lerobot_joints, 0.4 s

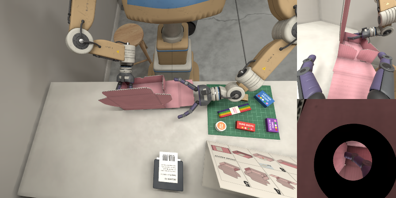R joints 69 16 -132 106 -72 -92 115, 414 -236 837, 86 -7 -51, 8 100 1, 3, tips 0 -19 147, 0 0 141. L joints 52 31 -92 71 -7 40 151, 412 33 892, 7 -97 -21, -96 -12 26, 126, tips 0 88 138, 0 -87 138. Torso joints 551. Base. Camera 659 20 1573, -33 -16 -93, -8 99 -15
{"right_j1.pos": 68.5, "right_j2.pos": 16.5, "right_j3.pos": -131.8, "right_j4.pos": 105.6, "right_j5.pos": -72.5, "right_j6.pos": -92.3, "right_j7.pos": 115.2, "right_grip.pos": 2, "right_thumb_x.pos": 0.0, "right_thumb_y.pos": -19.2, "right_thumb_z.pos": 147.5, "right_index_x.pos": 0.0, "right_index_y.pos": -0.1, "right_index_z.pos": 141.1, "left_j1.pos": 52.0, "left_j2.pos": 31.4, "left_j3.pos": -92.1, "left_j4.pos": 70.6, "left_j5.pos": -6.8, "left_j6.pos": 39.7, "left_j7.pos": 151.0, "left_grip.pos": 100, "left_thumb_x.pos": 0.0, "left_thumb_y.pos": 87.8, "left_thumb_z.pos": 137.8, "left_index_x.pos": 0.0, "left_index_y.pos": -87.0, "left_index_z.pos": 138.1, "t1.pos": 551.0, "forward.pos": 0.0, "left.pos": 0.0, "turn_left.pos": 0.0}

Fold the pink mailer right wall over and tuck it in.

{"right_j1.pos": 70.6, "right_j2.pos": 14.6, "right_j3.pos": -134.8, "right_j4.pos": 104.9, "right_j5.pos": -72.0, "right_j6.pos": -90.2, "right_j7.pos": 117.8, "right_grip.pos": 0, "right_thumb_x.pos": 0.0, "right_thumb_y.pos": -5.1, "right_thumb_z.pos": 142.5, "right_index_x.pos": 0.0, "right_index_y.pos": -18.0, "right_index_z.pos": 130.2, "left_j1.pos": 53.9, "left_j2.pos": 34.2, "left_j3.pos": -93.5, "left_j4.pos": 77.0, "left_j5.pos": -7.7, "left_j6.pos": 34.1, "left_j7.pos": 148.6, "left_grip.pos": 100, "left_thumb_x.pos": 0.0, "left_thumb_y.pos": 78.2, "left_thumb_z.pos": 143.8, "left_index_x.pos": 0.0, "left_index_y.pos": -80.6, "left_index_z.pos": 143.0, "t1.pos": 550.9, "forward.pos": 0.0, "left.pos": 0.0, "turn_left.pos": 0.0}
